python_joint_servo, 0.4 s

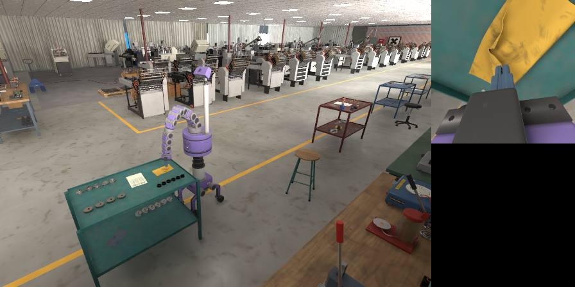R joints -9 19 -11 26 25 6 -44, 505 114 40, 6 -6 -100, 72 -69 9, 1. Torso joints 155. Base. Camera 1508 1947 1256, -61 -66 -43, -73 68 0
arm.servo_j([-0.148, 0.325, -0.184, 0.459, 0.443, 0.097, -0.772])
arm.gripper.move(0.001)
torso.move(0.155)
base.move(0.000, 0.000, 0.000)

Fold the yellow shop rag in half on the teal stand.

arm.servo_j([-0.281, 0.305, -0.406, 0.502, 0.633, 0.042, -0.474])
arm.gripper.move(0.000)
